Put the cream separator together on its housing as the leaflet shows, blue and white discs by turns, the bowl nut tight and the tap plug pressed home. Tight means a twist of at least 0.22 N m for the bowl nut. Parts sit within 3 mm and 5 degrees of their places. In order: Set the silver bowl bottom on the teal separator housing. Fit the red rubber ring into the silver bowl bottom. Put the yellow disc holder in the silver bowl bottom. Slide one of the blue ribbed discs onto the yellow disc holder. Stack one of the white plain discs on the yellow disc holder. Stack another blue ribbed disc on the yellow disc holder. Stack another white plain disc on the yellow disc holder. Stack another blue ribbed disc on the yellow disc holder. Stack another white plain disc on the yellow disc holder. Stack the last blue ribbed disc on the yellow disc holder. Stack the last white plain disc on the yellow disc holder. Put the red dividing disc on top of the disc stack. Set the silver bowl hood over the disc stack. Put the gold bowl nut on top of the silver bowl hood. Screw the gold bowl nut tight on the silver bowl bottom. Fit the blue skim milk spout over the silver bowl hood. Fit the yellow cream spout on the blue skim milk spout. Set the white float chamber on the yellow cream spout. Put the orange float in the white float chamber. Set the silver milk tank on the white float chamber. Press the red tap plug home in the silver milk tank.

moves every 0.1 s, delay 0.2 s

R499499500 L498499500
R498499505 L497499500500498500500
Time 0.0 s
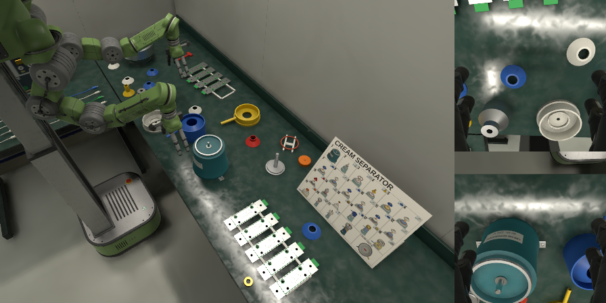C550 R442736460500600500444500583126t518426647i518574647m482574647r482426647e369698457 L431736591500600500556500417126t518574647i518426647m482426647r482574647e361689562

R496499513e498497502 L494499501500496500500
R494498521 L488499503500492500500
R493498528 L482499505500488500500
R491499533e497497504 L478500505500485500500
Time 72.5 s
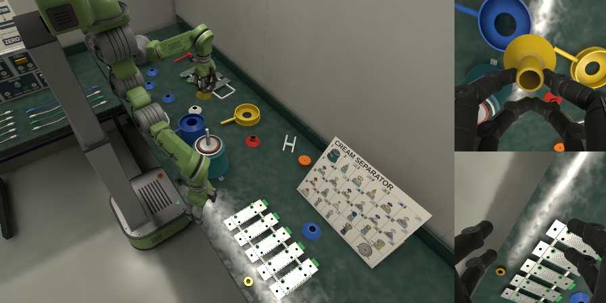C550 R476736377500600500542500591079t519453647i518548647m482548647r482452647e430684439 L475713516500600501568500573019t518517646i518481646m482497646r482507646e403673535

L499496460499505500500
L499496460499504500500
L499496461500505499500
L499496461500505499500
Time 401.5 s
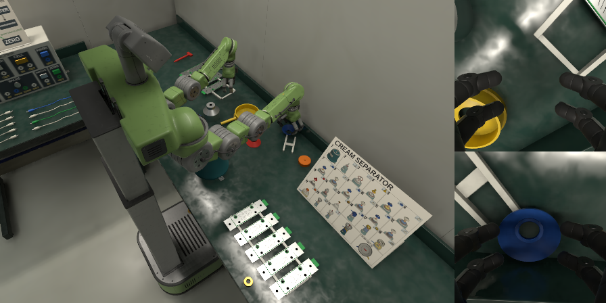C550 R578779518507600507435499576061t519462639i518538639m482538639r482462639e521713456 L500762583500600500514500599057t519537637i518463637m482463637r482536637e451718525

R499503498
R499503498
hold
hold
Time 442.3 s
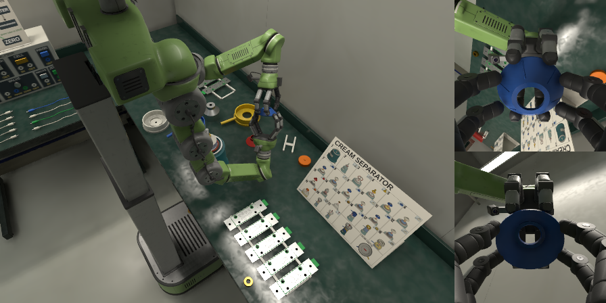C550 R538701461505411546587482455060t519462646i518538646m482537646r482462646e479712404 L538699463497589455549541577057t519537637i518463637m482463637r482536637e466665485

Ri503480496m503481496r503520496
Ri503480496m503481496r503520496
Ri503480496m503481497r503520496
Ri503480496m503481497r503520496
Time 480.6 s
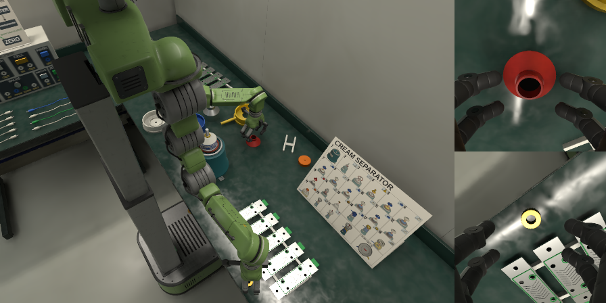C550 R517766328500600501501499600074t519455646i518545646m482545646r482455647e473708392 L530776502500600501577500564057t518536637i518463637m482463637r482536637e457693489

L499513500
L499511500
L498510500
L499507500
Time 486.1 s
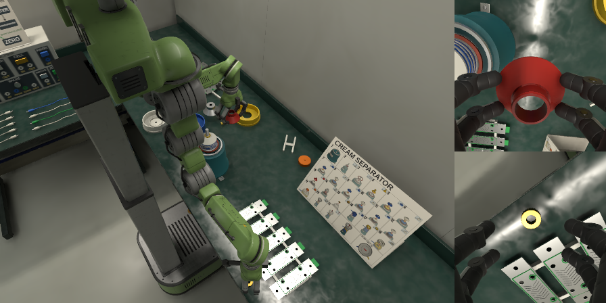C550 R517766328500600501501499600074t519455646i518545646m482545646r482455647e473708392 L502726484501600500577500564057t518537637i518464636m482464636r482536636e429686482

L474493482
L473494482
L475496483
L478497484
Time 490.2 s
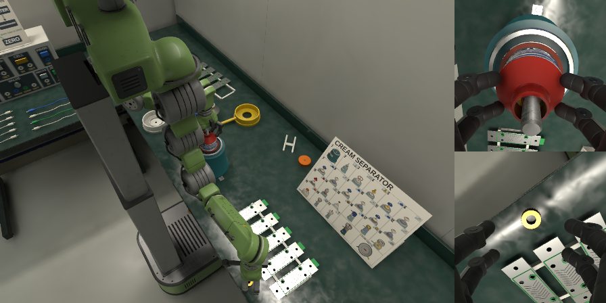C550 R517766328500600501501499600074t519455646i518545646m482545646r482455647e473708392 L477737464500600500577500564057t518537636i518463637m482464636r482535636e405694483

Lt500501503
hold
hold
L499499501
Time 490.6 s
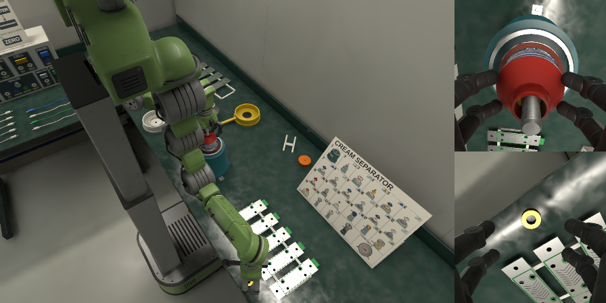C550 R517766328500600501501499600074t519455646i518545646m482545646r482455647e473708392 L477737464500600500577500564063t518539640i518460640m482461640r482539640e405694483

L499496501t500501501
L499494501r500501500
L499492501
L499493501
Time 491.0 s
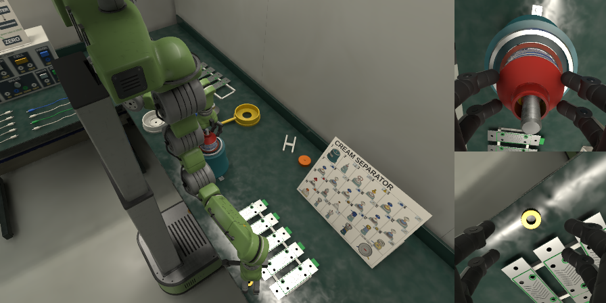C550 R517766328500600501501499600074t519455646i518545646m482545646r482455647e473708392 L477736464500600500577500564063t518539640i518460641m482461641r482539640e405694483

hold
hold
L500498500
L500491500t500506506i500494506m500494506r500506506
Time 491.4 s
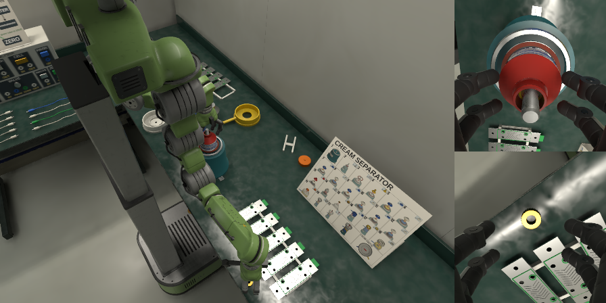C550 R517766328500600501501499600074t519455646i518545646m482545646r482455647e473708392 L477734464500600500577500564063t518540641i518460641m482461641r482539640e405693483

L499483500t500511506i500489506m500488506r500512506
L499477501t500515504i500485504m500485504r500515504
L500475502t500512501i500488501m500488501r500512501
L503479510500502500500
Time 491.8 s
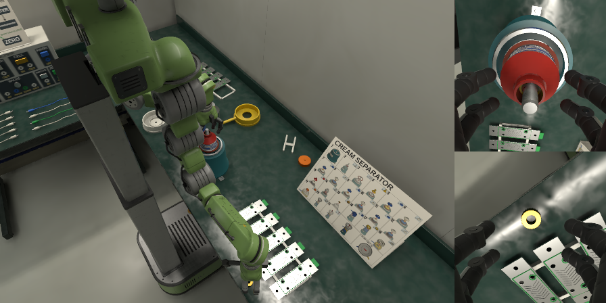C550 R517766328500600501501499600074t519455646i518545646m482545646r482455647e473708392 L477730464500600500577500564076t518546646i518454645m482454645r482546645e406691483

L506485520500504500500
L509492530500505500500
L511497536500505500500
L512501539501506500500
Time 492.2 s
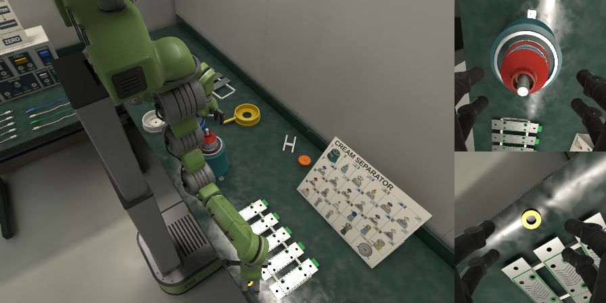C550 R517766328500600501501499600074t519455646i518545646m482545646r482455647e473708392 L478722468500600500579500561099t518558647i518442647m482443647r482558646e407685482

L512502539501506500500
L510502539501507500500
L508504539501507499500
L505507540501507499500
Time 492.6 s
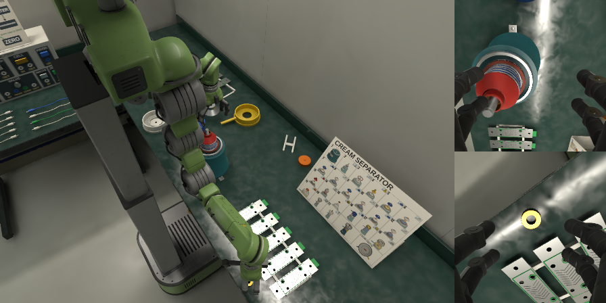C550 R517766328500600501501499600074t519455646i518545646m482545646r482455647e473708392 L483721483499600499584501555100t518558647i518442647m482442646r482558646e410682481

L501511540501508499500
L498515539501508500500
L495518538501508500500
L493521538501508499500
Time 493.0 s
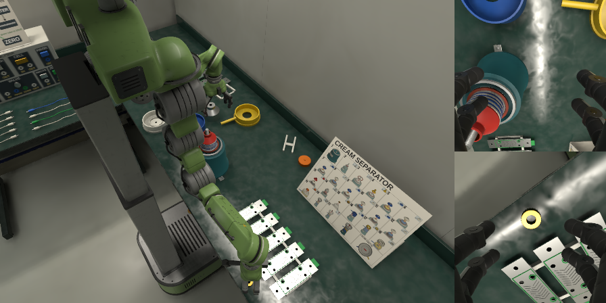C550 R517766328500600501501499600074t519455646i518545646m482545646r482455647e473708392 L485724500500600499589501546100t518558647i518442647m482442646r482558646e414682481

L491522538501508499500
L490521536501508500500
L490519535501508500500
L492520535501508499500
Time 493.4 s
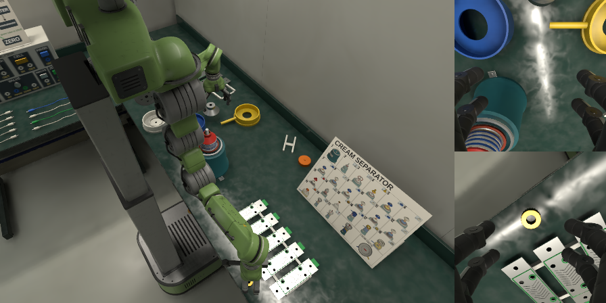C550 R517766328500600501501499600074t519455646i518545646m482545646r482455647e473708392 L483733515500600499594500535100t518558647i518442647m482442646r482558646e416685482

L493520536501508499500
L493521536501508500500
L492520536501508500500
L492521534501508500500
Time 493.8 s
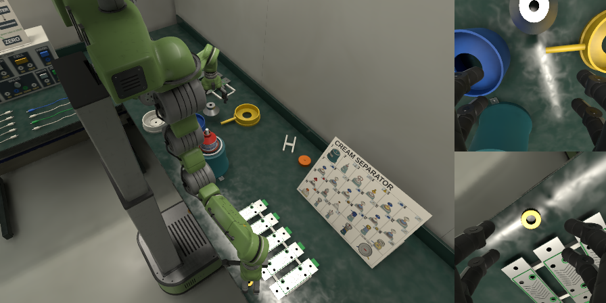C550 R517766328500600501501499600074t519455646i518545646m482545646r482455647e473708392 L479741530500600499597500524100t518558647i518442647m482442646r482558646e419688485

L493523531501508499500
L494524524501506499500
L495524517
L497525512501502500500
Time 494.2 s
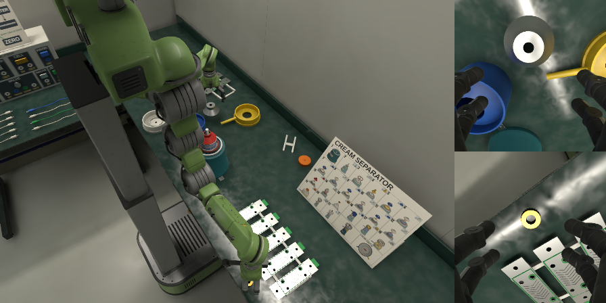C550 R517766328500600501501499600074t519455646i518545646m482545646r482455647e473708392 L477750544500600499599500512100t518558647i518442647m482442646r482558646e423690490

L498525509501502500500
L499525506
L499524504500501499500
L499521502
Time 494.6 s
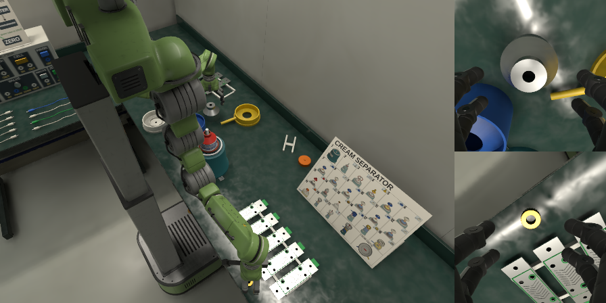C550 R517766328500600501501499600074t519455646i518545646m482545646r482455647e473708392 L475761550500600500600500508100t518558647i518442647m482442646r482558646e424693493

L499519500
L499518499501500500500
L500518500
L499518500
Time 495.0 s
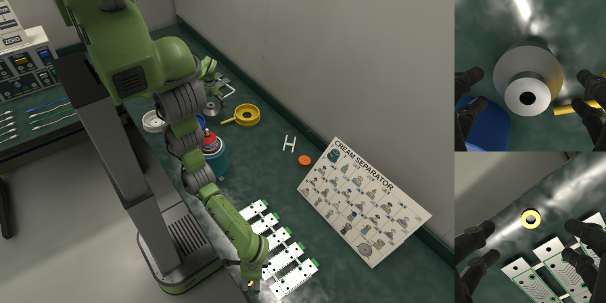C550 R517766328500600501501499600074t519455646i518545646m482545646r482455647e473708392 L475770551500600499600500507100t518558647i518442647m482442646r482558646e425695495

L498518500
L499516501
L499514501
L500509501
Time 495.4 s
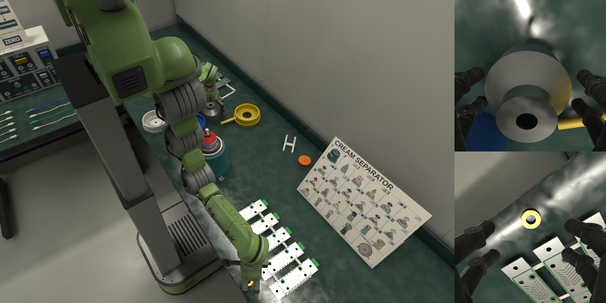C550 R517766328500600501501499600074t519455646i518545646m482545646r482455647e473708392 L475778551500600500600500507100t518558647i518442647m482442646r482558646e426697495

hold
hold
hold
hold
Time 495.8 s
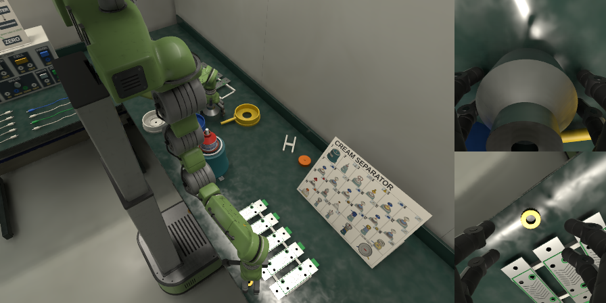C550 R517766328500600501501499600074t519455646i518545646m482545646r482455647e473708392 L475782552500600500600500507100t518558647i518442647m482442646r482558646e427698496

hold
L499499499
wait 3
L497500500t500492500i500506500m500506500r500493500
L496500499t500486500i500511500m500512500r500488500
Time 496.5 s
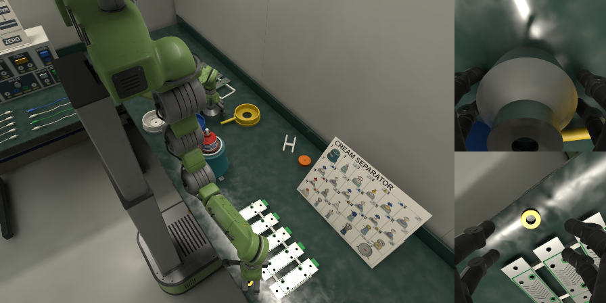C550 R517766328500600501501499600074t519455646i518545646m482545646r482455647e473708392 L475782551500600500600500507100t518558647i518442647m482442646r482558646e427698496

Li500512500m500512500r500487499
L498499500i500511498m500508499r500494501
Lt500504500i500505500m500506500r500494501
Lt500493500i500518499m500520499r500480499
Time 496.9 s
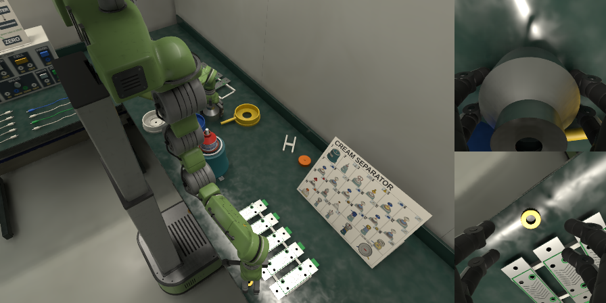C550 R517766328500600501501499600074t519455646i518545646m482545646r482455647e473708392 L475782551500600500600500507082t518548647i518451646m482450646r482548646e426698495

Lt500482499i500530497m500532496r500466495
Lt500477498i500534495m500535495r500461493
Lt500478498
hold
Lm500534494
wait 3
L499492500
L499484500
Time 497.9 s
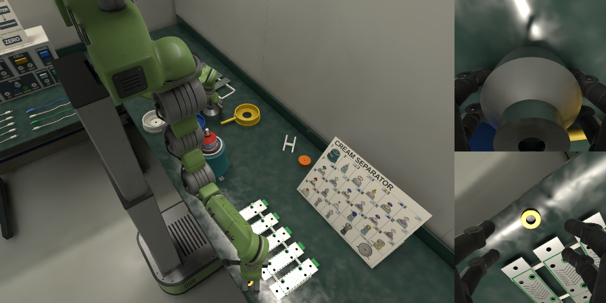C550 R517766328500600501501499600074t519455646i518545646m482545646r482455647e473708392 L474782551500600500600500507079t519548647i518454646m482453646r482548647e426698495

L500477500
L499473499
L499471500
L500472500
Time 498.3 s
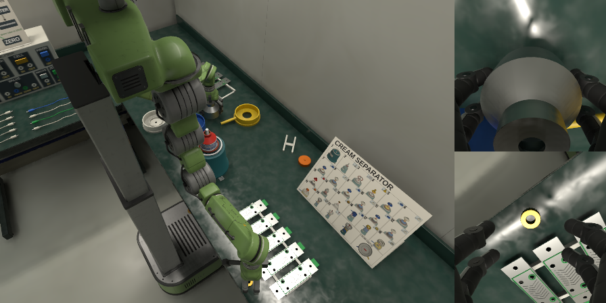C550 R517766329500600501501499600074t519455646i518545646m482545646r482455647e473708392 L474775551500600500600500507079t519548647i518454646m482453646r482548647e425697495

L500473499
L501473498
L502474493500499500500
L504473489500497500500
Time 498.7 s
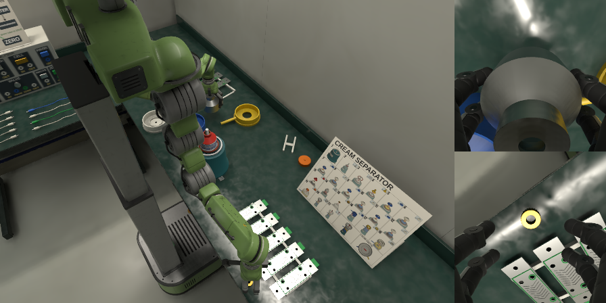C550 R517766328500600501501499600074t519455646i518545646m482545646r482455647e473708392 L475764551500600500600500507079t519548647i518454646m482453646r482548647e424695493

L506473482499495500500
L508472479499494500500
L510474475500494501500
L512474474500494501500
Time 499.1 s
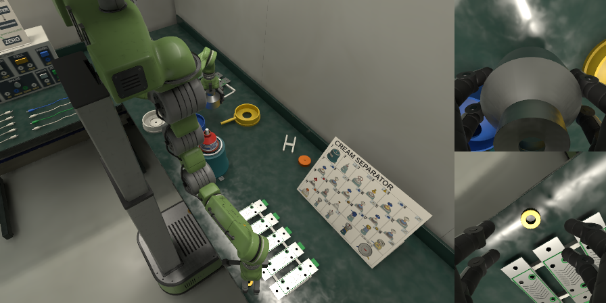C550 R517766329500600501501499600074t519455646i518545646m482545646r482455647e473708392 L477753546501600500599499512079t519548647i518454646m482453646r482548647e423692491

L513474473499493500500
L512474474499493500500
L512475474499493500500
L512474474499494500500
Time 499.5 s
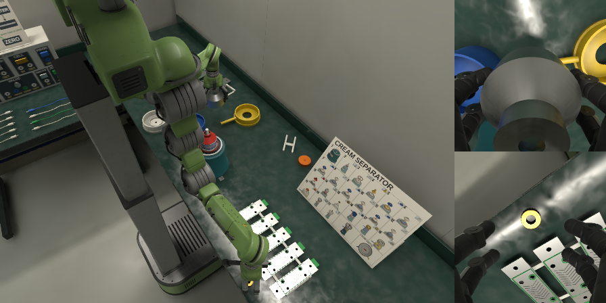C550 R517766328500600501501499600074t519455646i518545646m482545646r482455647e473708392 L482742535500600501598500521079t519548647i518454646m482453646r482548647e422689488

L512475473499494500500
L511476472500493500500
L508478471500493500500
L504480469499493500500
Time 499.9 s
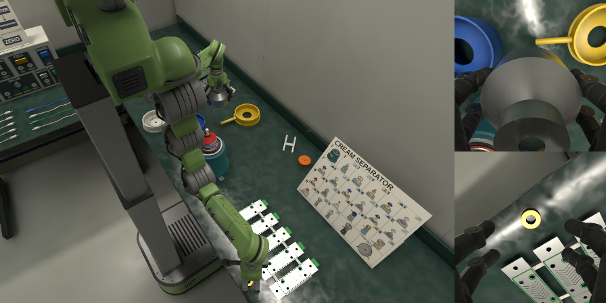C550 R517766328500600501501499600074t519455646i518545646m482545646r482455647e473708392 L487732524500600500595500530078t519548647i518454646m482453646r482548647e422686486

L501483470499494500500
L498485471499495500500
L495488471499495500500
L493491470500495500500
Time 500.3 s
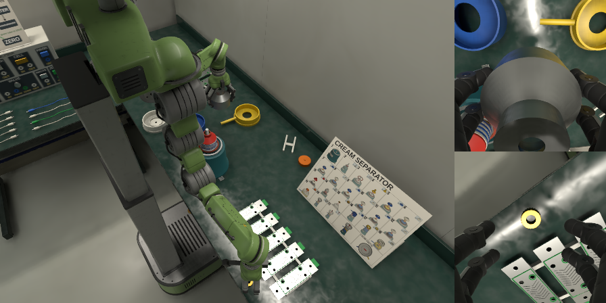C550 R517766328500600501501499600074t519455646i518545646m482545646r482455647e473708392 L490725511500600501592499539078t519548647i518454646m482453646r482548647e421684484

L491493470500496501500
L491495470499496501500
L491494471499495500500
L492494471499495500500
